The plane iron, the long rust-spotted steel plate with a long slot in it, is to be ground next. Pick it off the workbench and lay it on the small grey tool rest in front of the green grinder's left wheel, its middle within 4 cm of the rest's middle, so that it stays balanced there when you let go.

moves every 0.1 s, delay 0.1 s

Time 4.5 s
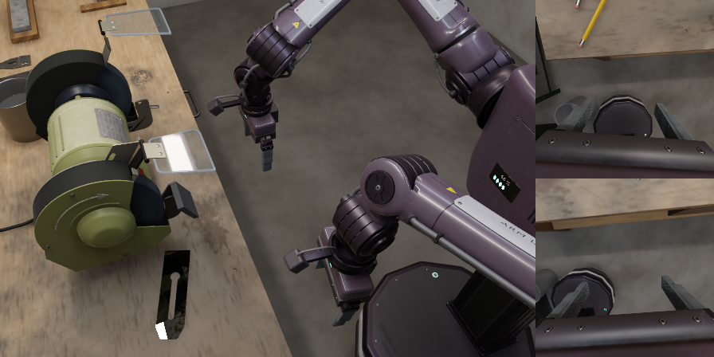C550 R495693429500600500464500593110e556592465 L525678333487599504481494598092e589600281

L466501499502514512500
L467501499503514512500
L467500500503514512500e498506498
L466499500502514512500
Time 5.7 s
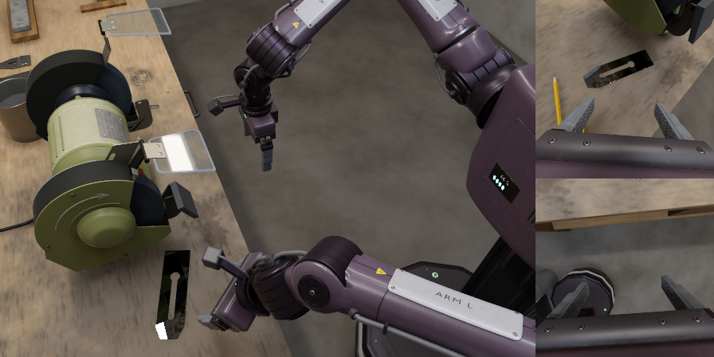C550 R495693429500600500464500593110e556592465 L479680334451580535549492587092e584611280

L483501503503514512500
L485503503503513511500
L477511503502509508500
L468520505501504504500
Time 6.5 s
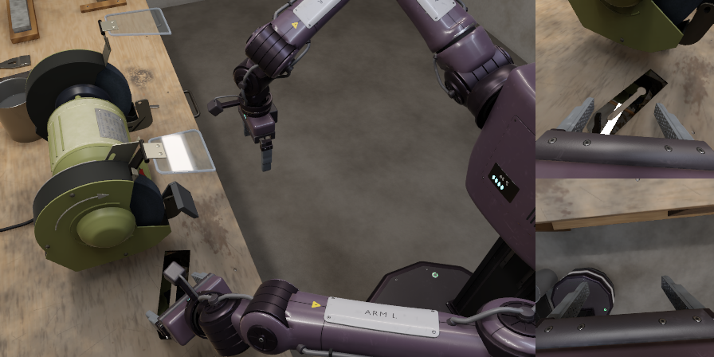C550 R495693430500600500464500593110e556592465 L459691338447568550569499573092e574628293

L500506502
hold
hold
hold
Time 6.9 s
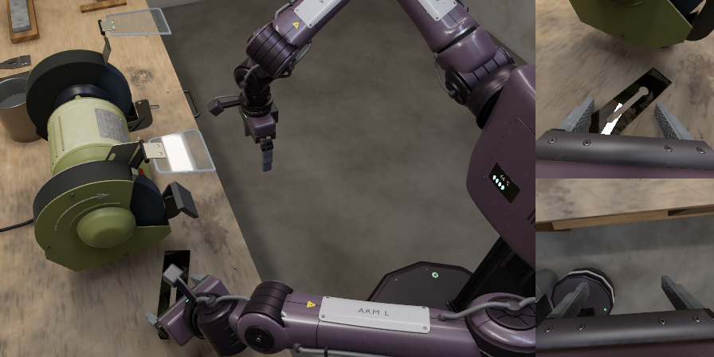C550 R495693429500600500464500593110e556592465 L458694339447568550568499573092e573631296

hold
hold
L503498499
L504498499
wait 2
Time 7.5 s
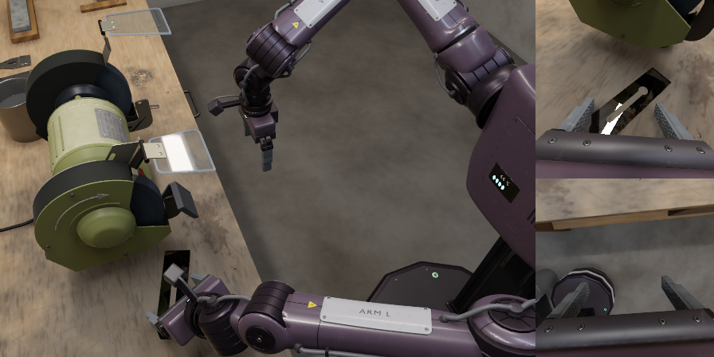C550 R496693429500600500464500593110e556592465 L459694339447568550568499573092e573631295

L502499499
L501500500
L499501500
L498502501
L498503502
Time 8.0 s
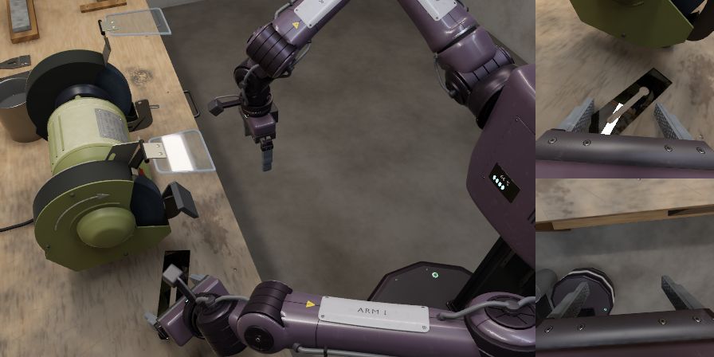C550 R495693429500600500464500593110e556592465 L458694339447568550568499573092e573631296

L498502501
L498502501500501500500
L499503501
L502504502
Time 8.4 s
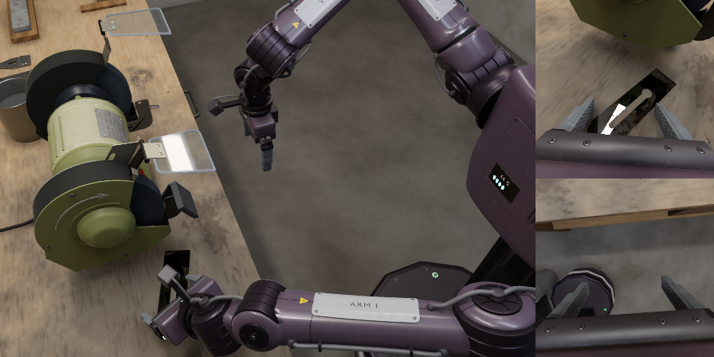C550 R495693429500600500464500593110e556592465 L456696340448568551569499572092e571634301

L503504500
L504505500
L504505500
L503499500
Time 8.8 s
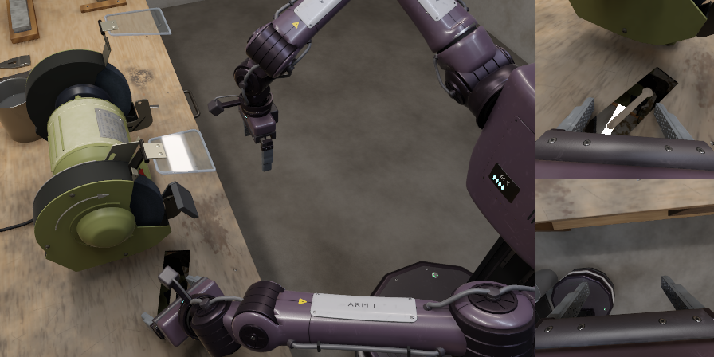C550 R496693429500600500464500593110e556592465 L456698340447568551569500573092e571635302

hold
hold
hold
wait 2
L515499501
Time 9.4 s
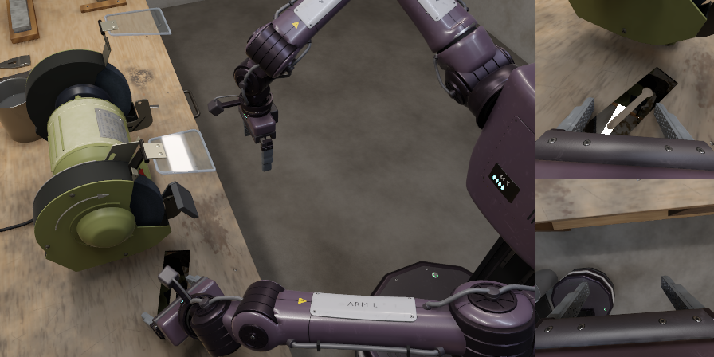C550 R495693429500600500464500593110e556592465 L456698340447568551569499572092e571635302

L527499503
L533499505
L533499508
L528499510
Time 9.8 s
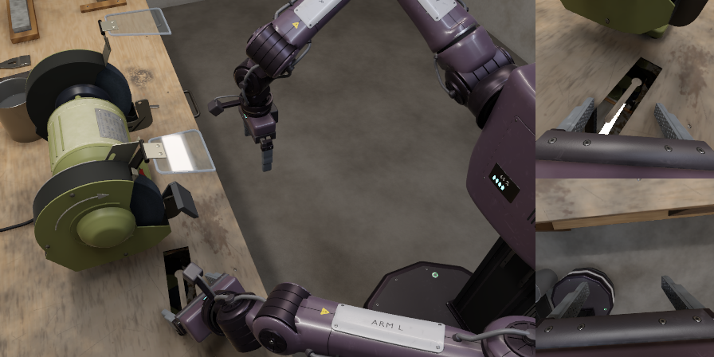C550 R496693429500600500464500593110e556592465 L468698343447568550569500573092e577631286

L522499509e506494489
L515499507
L509499504500502500500
L502497498500507500500
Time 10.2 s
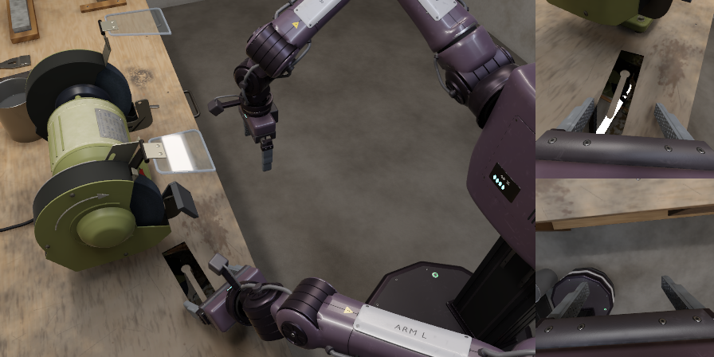C550 R496693430500600500464500593110e556592465 L474698346447568551569500572092e579628282

L497494493500514500500
L495491490501517500500
L496491491501516500500
L499494495500509500500
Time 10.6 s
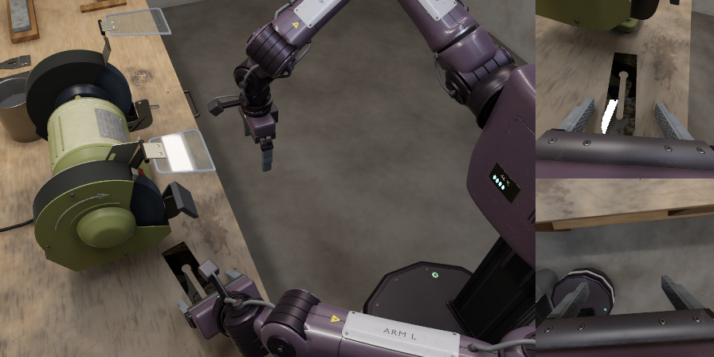C550 R495693429500600500464500593110e556592465 L473695343459568561582499557092e578628285

L501497499
hold
hold
L502500499500500500478
L502501498500498500500
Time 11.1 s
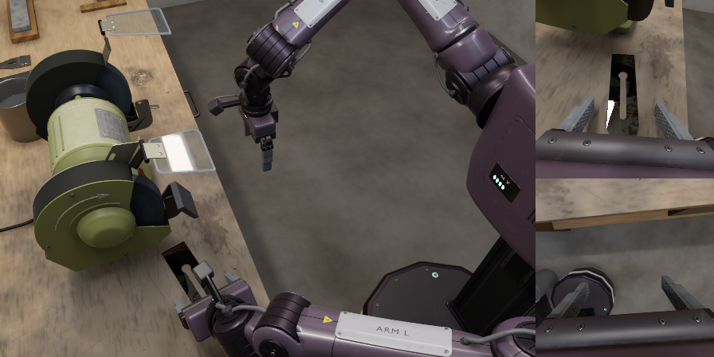C550 R496693429500600500464500593110e556592465 L472694342462568562585499552092e576628287

L502503497500496500500
L503504496500496500500
L503504496500496500500
L502504497
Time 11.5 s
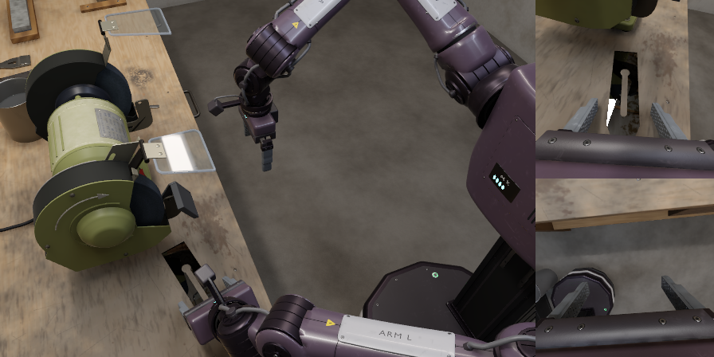C550 R495693429500600500464500593110e556592465 L473696341460568561583499556074e577629286

L502504499
L501505500
L501505500
L502499500
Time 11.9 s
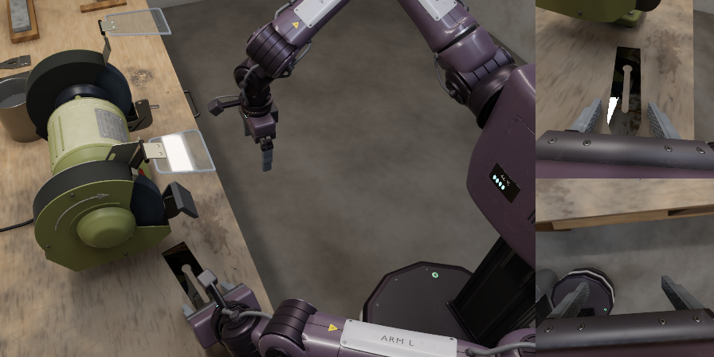C550 R496693429500600500464500593110e556592465 L473698341458568560582500558070e577630285

hold
hold
hold
hold
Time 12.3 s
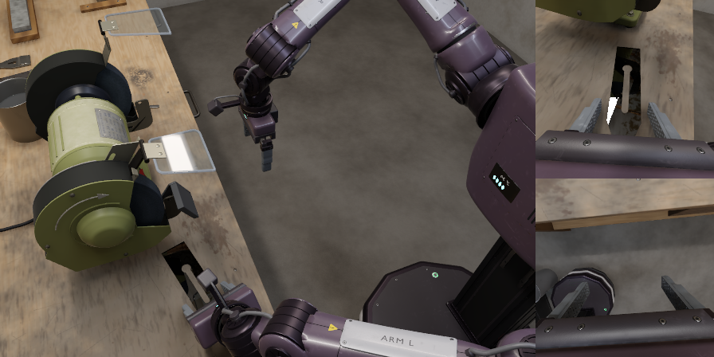C550 R495693429500600500464500593110e556592465 L473698341458568560582499558070e577630285

hold
L501499500500500500460
L501499500500500500460
L502499500500500500460
L502499499500500500460
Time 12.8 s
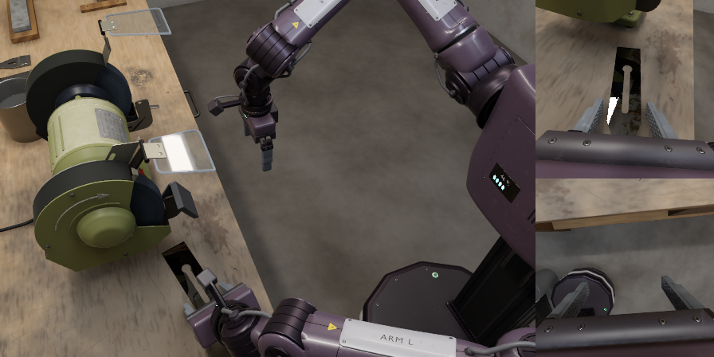C550 R495693429500600500464500593110e556592465 L473698341458569560582499558051e577630285

L502499499500500500490
L502499500500500500490
L502499500500500500490
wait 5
L504498501500496500500
L508497503500492500500
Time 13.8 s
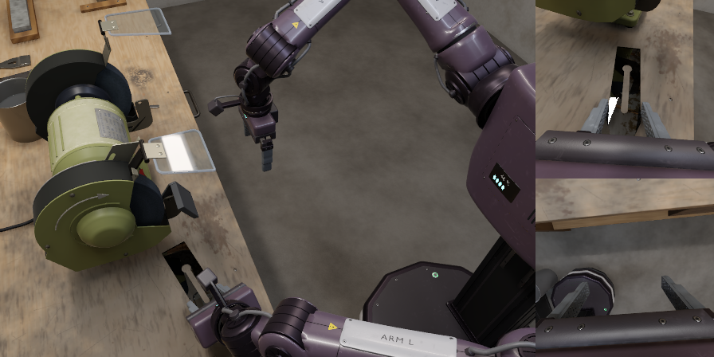C550 R495693429500600500464500593110e556592465 L473698341458569560582499558050e577630285

L513497504500488500500
L516497505500485500500
L517498505501484501500
L516498505501484501500
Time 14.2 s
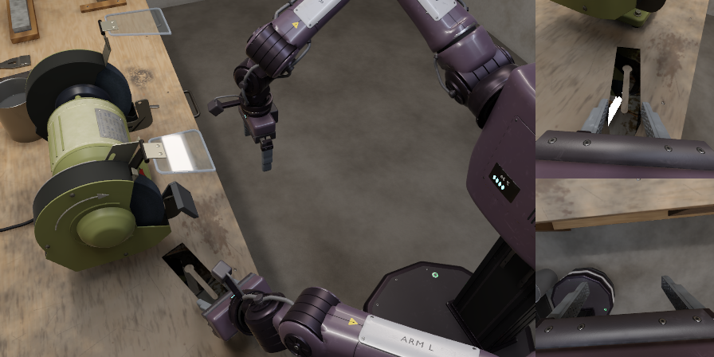C550 R496693429500600500464500593110e556592465 L477697343448569551570500572050e582629278

L516498506500484500500
L517498506500484500500e502496498
L517499505500483500500
L517499504500483500500
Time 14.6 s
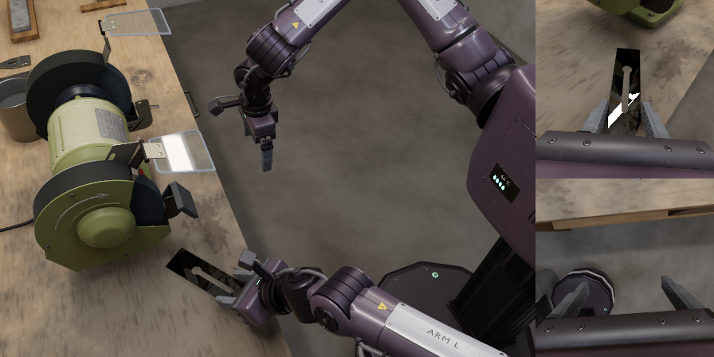C550 R495693429500600500464500593110e556592465 L484697345436568536549500587050e585628274

L518499505500484500500
L518500506500484500500
L519500506500483500500
L520500506500483499500e489502516
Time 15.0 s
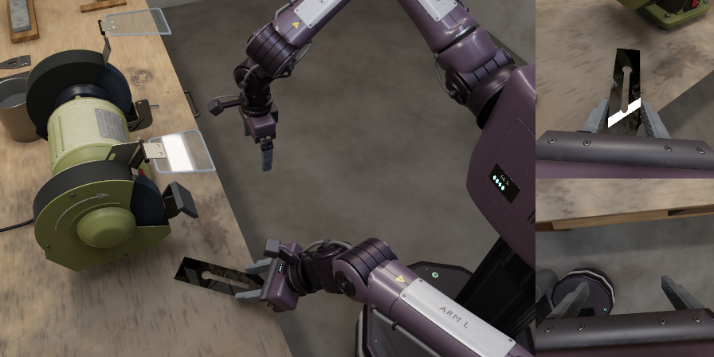C550 R496693429500600500464500593110e556592465 L491697348429568518524500597050e583628275

L519500506500483499500e487501521
L518500506500484500500
L516500504500487500500
L513499502500490500500
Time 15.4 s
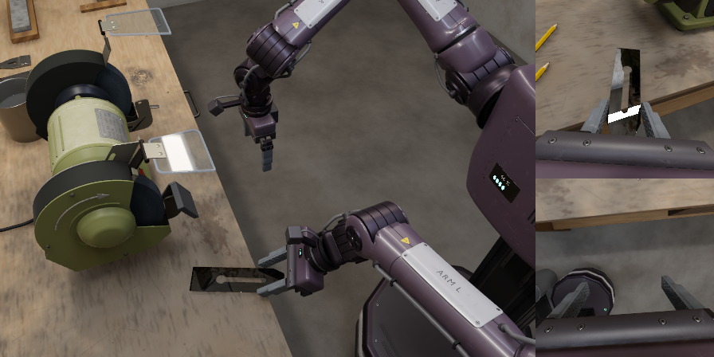C550 R495693430500600500464500593110e556592465 L500697351427568498496499600050e577630285

L509500501500493500500
L505501501500496500500
L503501501500498499500
hold
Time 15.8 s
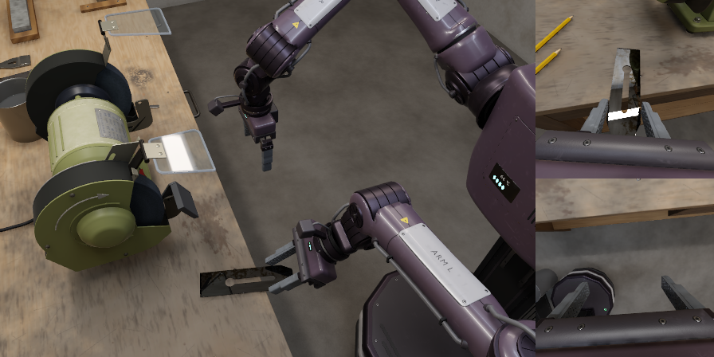C550 R496693429500600500464500593110e556592465 L503697352427568491487499599050e576631288

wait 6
L501500500500500500514
L501500500500500500512
hold
hold
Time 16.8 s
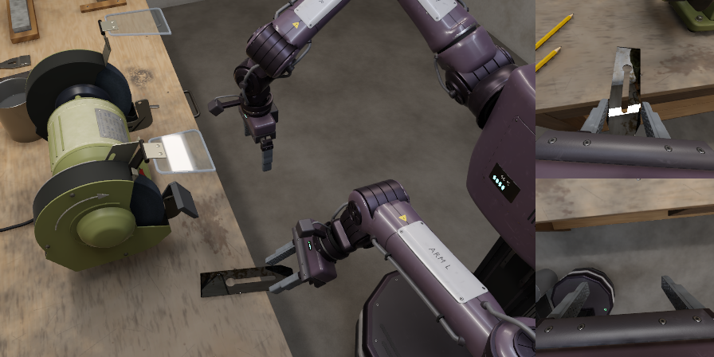C550 R496693429500600500464500593110e556592465 L503698352428569491487500599050e575632289

hold
hold
L502500499500500504500
L503502500499500509500e501512496
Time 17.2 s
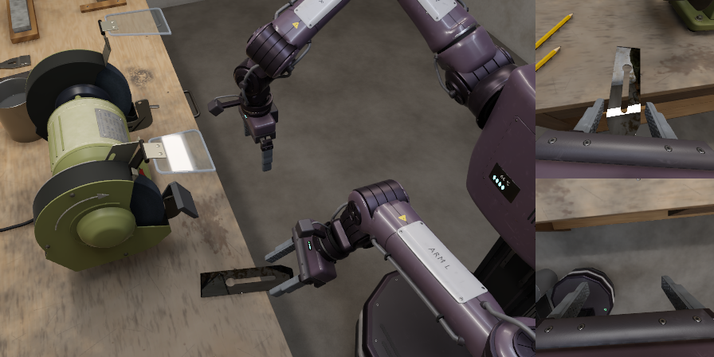C550 R495693429500600500464500593110e556592465 L503698352427568491487499599062e576632288

L504505500498500512500e502521494
L503505500498500513500e504521494
L503504500499500511500e504513495
L502501499499500507500e503507496
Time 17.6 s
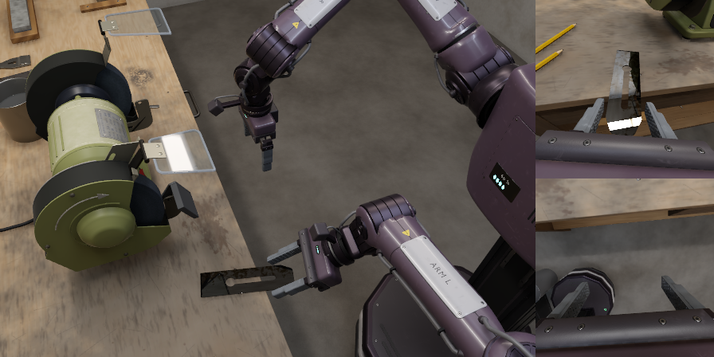C550 R496693429500600500464500593110e556592465 L504700352418556489487500599062e577639286

L502500499
L502500499500500501500
L502499500
hold
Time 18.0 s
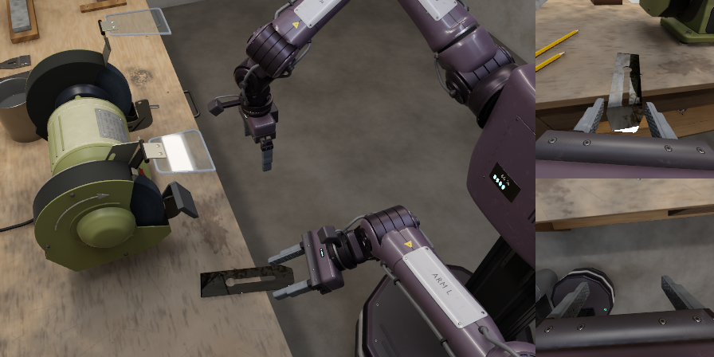C550 R496693429500600500464500593110e556592465 L504701352414551488487500599062e578641285

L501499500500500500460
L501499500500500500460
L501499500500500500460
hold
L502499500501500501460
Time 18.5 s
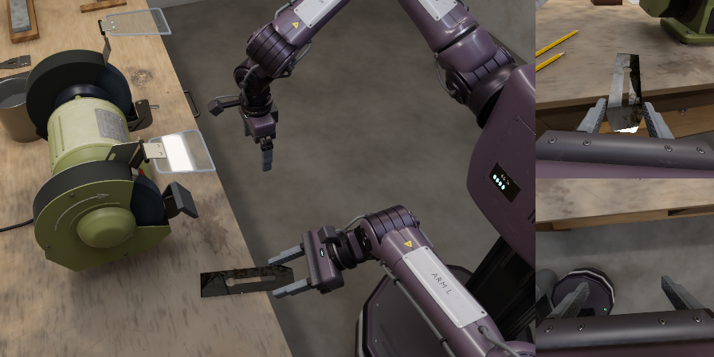C550 R496693429500600500464500593110e556592465 L504701352414550488487500599051e577641285

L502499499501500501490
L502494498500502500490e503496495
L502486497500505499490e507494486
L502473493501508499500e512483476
